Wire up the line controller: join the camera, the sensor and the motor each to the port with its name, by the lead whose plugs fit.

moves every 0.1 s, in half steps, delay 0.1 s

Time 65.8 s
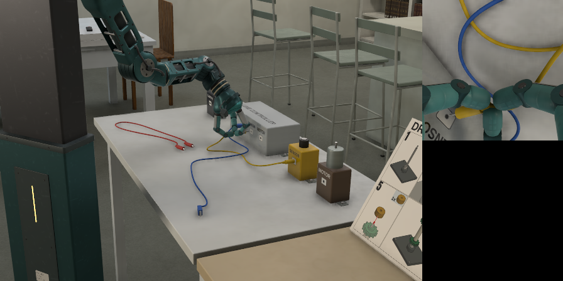C519 R518654717520598508422511562005t500488636i508505636m490506636e447587677

hold
R503498497501496502500
R506498498499494504500
R507500502
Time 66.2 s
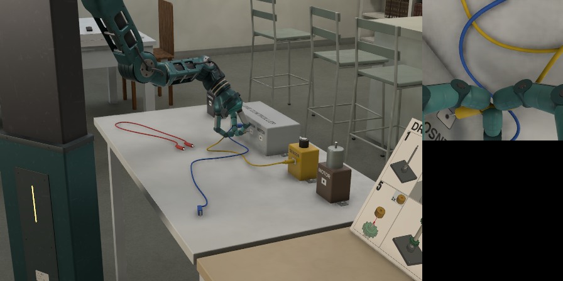C519 R519654716519598508421511561005t500488636i508505636m490506636e447587676

R508504506
R508506508
R506506509
R505504505
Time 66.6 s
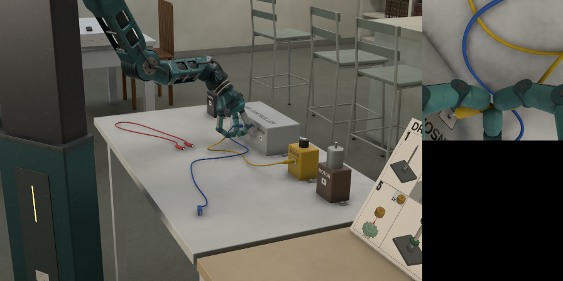C519 R520655718518598508420510560005t500488636i508505636m490506636e450586678

R509500504
R516496504
R521494507
R522496511t500501500
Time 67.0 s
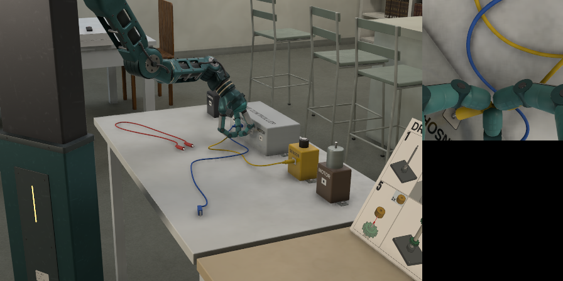C519 R522655718518598507420510560005t500489636i509505636m490506636e452584680

R522496513
R524496512
R526496514
hold
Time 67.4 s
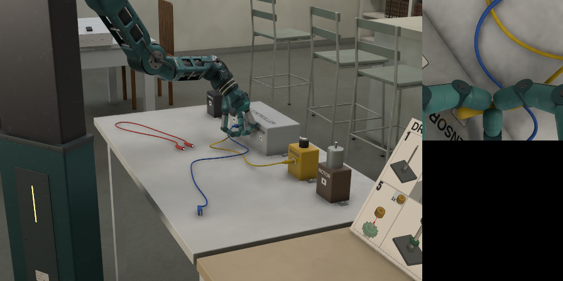C519 R524655719517598507420510560004t500490635i509505636m490506636e454582682

hold
R522496511
hold
R519496509
R510498506
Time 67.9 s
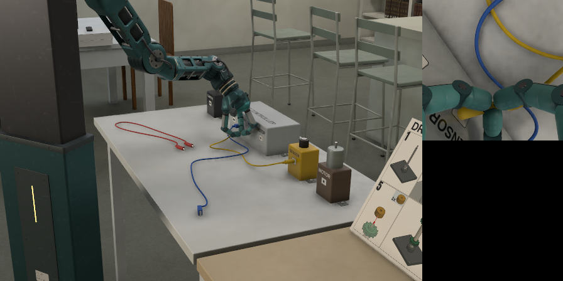C519 R524655719518598507420510560005t500490635i509505636m490506636e454582682

R500498500
R496498499
R494500500i499499499m502499499
Rt500498500i501500500m500500499
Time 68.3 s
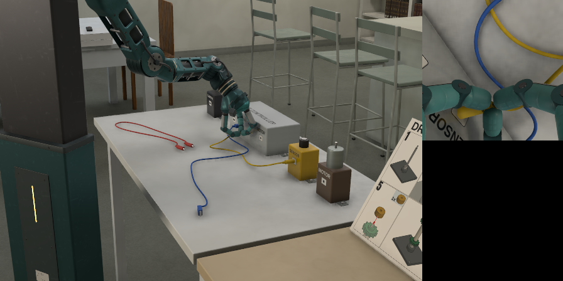C519 R524655719518598508420510560005t500489636i509505636m490506637e453584680

Rt500495500i505503500m497502499
Rt500493500i507504500m495503499
Rm495503500
hold
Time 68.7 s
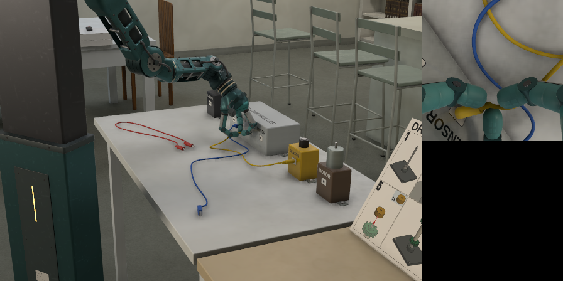C519 R523655719518598508420510560017t500483636i514508636m486508636e452584680

hold
hold
R498498501
R496490499
R493480496t500499500i501500500
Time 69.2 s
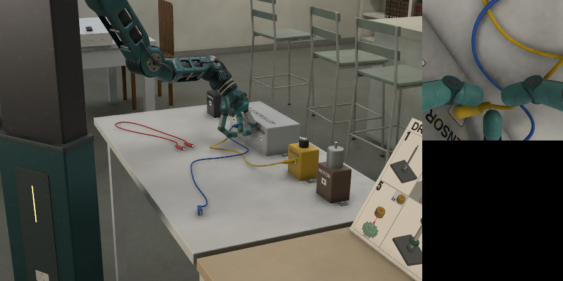C519 R523655719518598508420510560020t500482636i516509636m484509636e452584680

R488460495
R482440495t500498500i502501500m498501500
R471428491
R461430488501502502500
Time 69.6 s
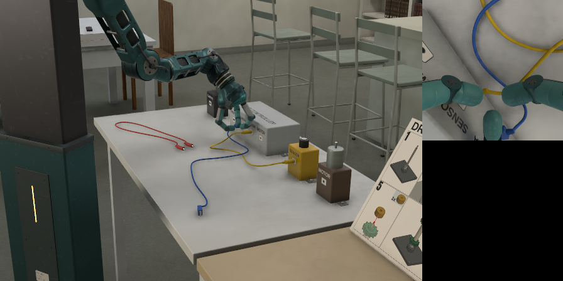C519 R520645718518598508420510560022t500480636i517510636m483510636e447587676

R452460492508512506500t500499500
R446496500515526510500
R429520505525540514500
R417526508529550517500
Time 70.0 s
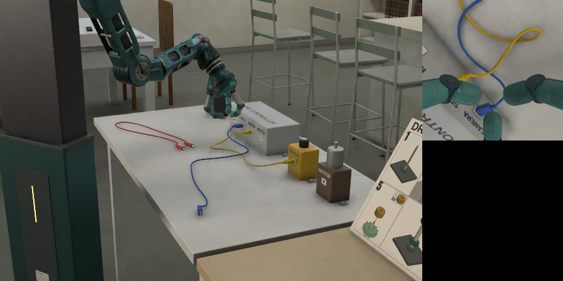C519 R509639717515598513428502570025t500479636i518510636m482510636e442590672

R406528507532554520500
R404524505532556520500
R402524504531556523500
R400524504529554523500
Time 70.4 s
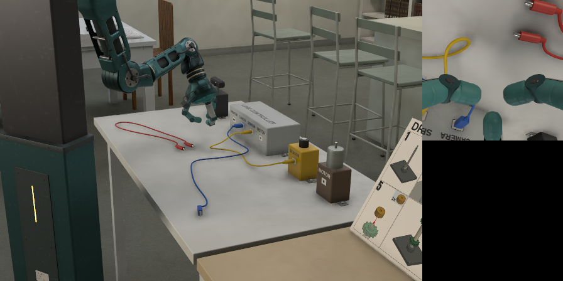C519 R490644719512594531461476589025t500479636i518510636m482510636e433593665

R402522504529554523500
R407522502527552522500
R412520503523550523500
R421520505516544523500
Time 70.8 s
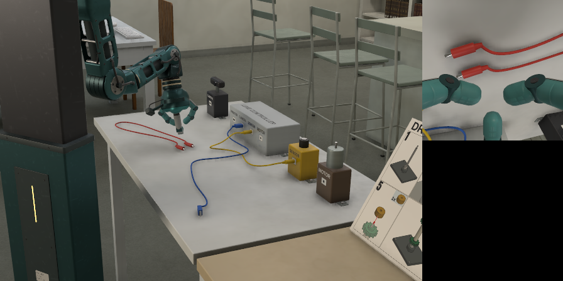C519 R470648720512589544501455589025t500479636i518510636m482510636e424595655

R445528504509530518500
R472534503505514509500
R490526501501504504500
hold
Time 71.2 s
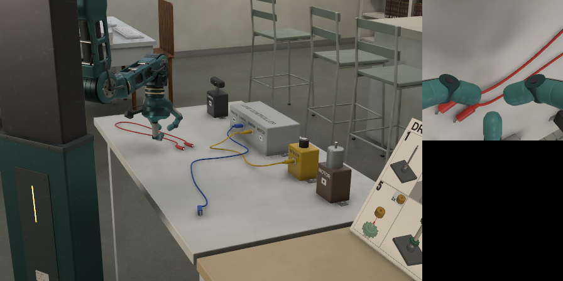C519 R460654720512587547522451584025t500479636i518510636m482510636e422596652

R501500502501500502500
hold
R500500500
R504502501
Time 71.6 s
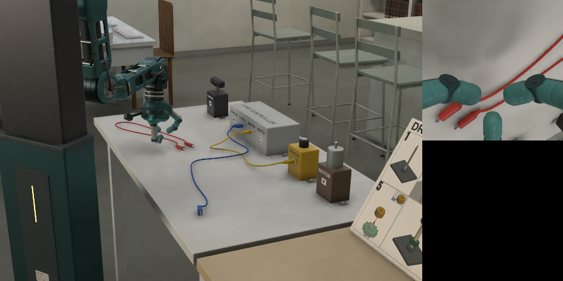C519 R460654720512587547523451584025t500479636i518510636m482510636e422596652

R523502510496500501500
R546504523492502502500
R558504530488502503500
R558506530488502503500
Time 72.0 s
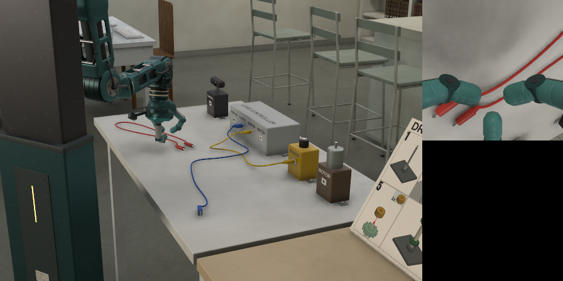C519 R464655722511589545524454585025t500479636i518510636m482510636e426595657

R558506532488502501500
R553510529490500501500
R534518520494500502500
R512526505496500501500
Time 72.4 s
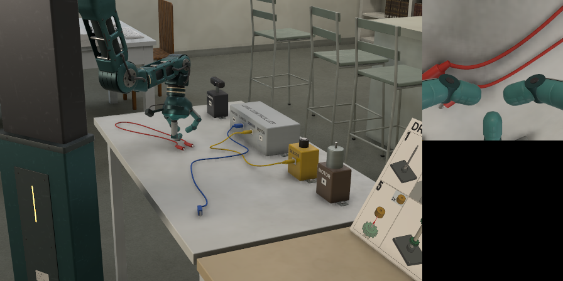C519 R477657729510592537525462589025t500479636i518510636m482510636e437591671

R498520492494500502500
R494512485490500501500
R494512487477500506500
R496518493463500510500
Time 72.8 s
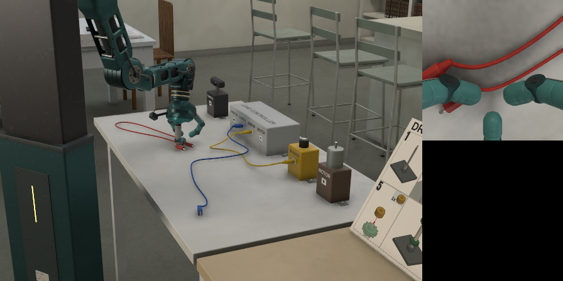C519 R477661727508595532525467591024t500480636i518510636m482510636e439590674

R499520498461500510500
R501518502465500509500
R502514501471502508500t500502501i498499500m502499500
R502506499481500505500t500505500i496498500m504498500
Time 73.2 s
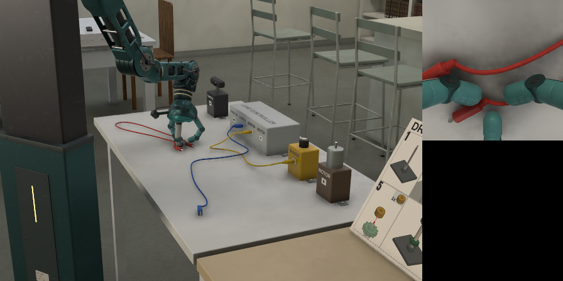C519 R477665726501600506527494596025t500479636i518510636m482510636e448580691

hold
Rt500504500i496498500m504498500
Rt500504500i496498500m504498500
R498500501t500504500i496498500m504498500
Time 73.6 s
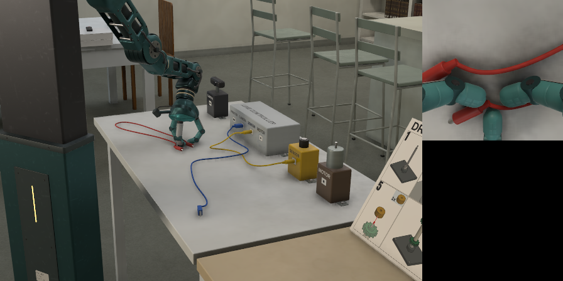C519 R477666726500600500527500596015t500485636i513508636m486508636e449578694

R498498501t500501500i499499500m501499500
R498498499t500502499i497498498m504498498
Rt500504497i494496496m507496495
R499498498t500503498i496498497m504497497
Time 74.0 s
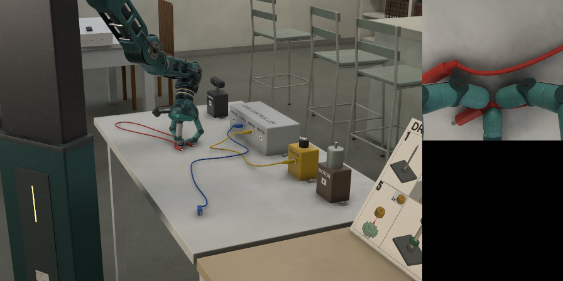C519 R477665726500600500527500596008t500487636i510506636m489506636e449578693

R499496498i498499499
hold
R500498500
R500494500
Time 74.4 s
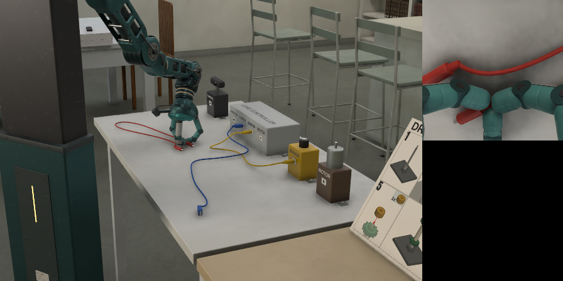C519 R476665725500600501527500596004t500488635i507504634m490506635e449579692

R501488504
R512478515509498495500
R527464532520496488500
R532454541525494485500
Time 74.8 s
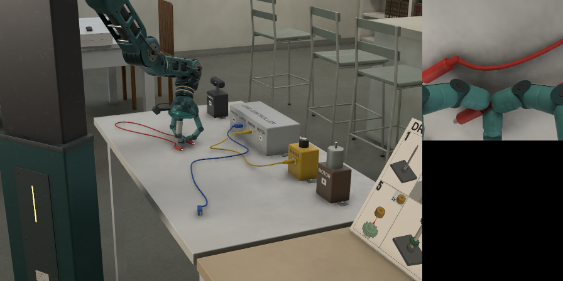C519 R478661728502600505526495596004t500488635i507504634m490506635e447581690

R528450544523494486500
R517466531516496490500
R506486513
hold
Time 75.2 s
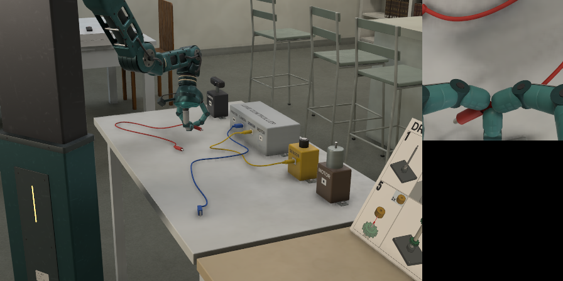C519 R483653735510598518522480595004t500488635i507504634m490506635e445583687

hold
R518504481499484498500
R535506462497468495500
R552504438494454493500
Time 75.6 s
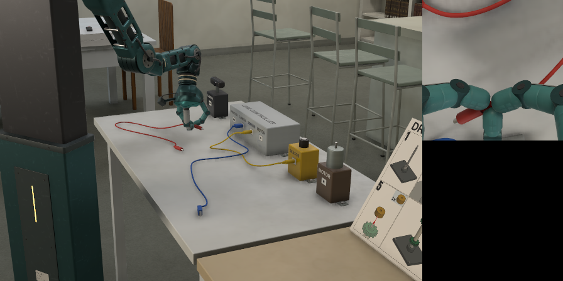C519 R486654733510598519514480597004t500488635i507504634m490506635e445584685

R562496423492446494500i499499500m503498498
R566494416488442493500t500503498i498499499m504498497
R566492416485440492500t500504498m505497497
R570488413483436492500i497498498
